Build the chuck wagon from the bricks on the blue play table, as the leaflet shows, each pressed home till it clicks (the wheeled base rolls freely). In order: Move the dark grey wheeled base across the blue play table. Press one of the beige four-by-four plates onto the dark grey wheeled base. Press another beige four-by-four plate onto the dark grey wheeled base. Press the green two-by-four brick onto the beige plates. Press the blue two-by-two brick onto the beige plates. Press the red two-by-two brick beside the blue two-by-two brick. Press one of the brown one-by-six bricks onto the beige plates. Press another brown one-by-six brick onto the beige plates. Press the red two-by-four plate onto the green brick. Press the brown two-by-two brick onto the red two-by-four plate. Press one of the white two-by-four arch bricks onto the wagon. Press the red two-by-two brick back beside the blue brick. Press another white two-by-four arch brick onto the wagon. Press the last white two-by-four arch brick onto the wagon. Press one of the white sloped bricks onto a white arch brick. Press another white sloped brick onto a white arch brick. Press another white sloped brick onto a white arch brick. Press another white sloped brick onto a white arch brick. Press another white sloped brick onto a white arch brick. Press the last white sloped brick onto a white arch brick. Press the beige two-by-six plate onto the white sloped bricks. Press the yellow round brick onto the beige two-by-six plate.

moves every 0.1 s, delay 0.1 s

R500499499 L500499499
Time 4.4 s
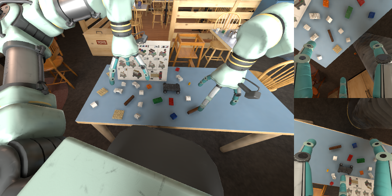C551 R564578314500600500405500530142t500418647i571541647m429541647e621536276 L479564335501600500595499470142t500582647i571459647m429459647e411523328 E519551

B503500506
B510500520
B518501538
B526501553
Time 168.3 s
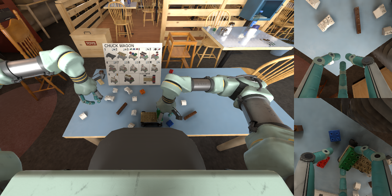C552 R524626319497600499400497499064t500463647i536520647m464521647e596569316 L432607330501600500598499478016t500516646i514492646m487492647e374543289 E500552

Ri454495481
R500501499
hold
R501501499
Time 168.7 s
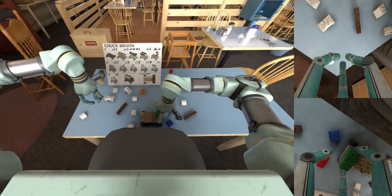C552 R524627319497600499400497499064t500463647i536520647m464521647e596570316 L432607330501600500598499478016t500516646i514492646m487492647e374543289 E500552

R501502499i454496481
R501503499
hold
R501504499
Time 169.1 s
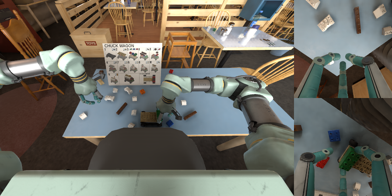C552 R524627319497600499400497499065t500463647i537521647m464521647e596570316 L432607330501600500598499478016t500516646i514492646m487492647e374543289 E500552

Ri453495481
R501505499
R502506499
hold
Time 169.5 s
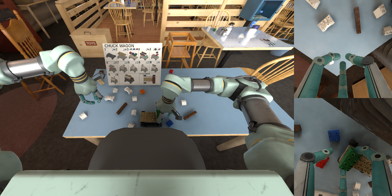C552 R524627319496600499400496499065t500463647i537521647m464521647e596570316 L432607330501600500598499478016t500516646i514492646m487492647e374543289 E500552

R502507499
hold
R501508499
R502509499m545494482
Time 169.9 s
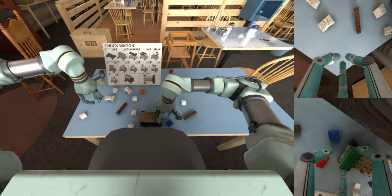C552 R524627320496600499400496498065t500463647i537521647m464521647e597570316 L432607330501600500598499478016t500516646i514492646m487492647e374543289 E500552

hold
R502510498m545493482
R502511498
hold
